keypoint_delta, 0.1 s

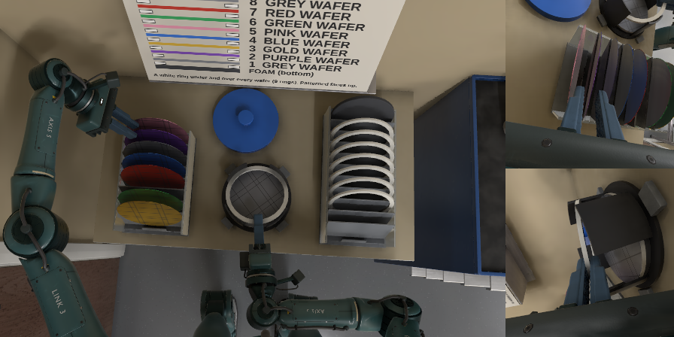R 11 1037 61, -4 29 96, 2 96 -29, 4. L -276 970 263, 53 80 -27, -6 -28 -96, 16. Base. Camera 1957, 0 98 17, 100 0 0

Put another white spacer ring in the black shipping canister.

R500519497500493501500485506 L505509499501499497501500496 B500500500
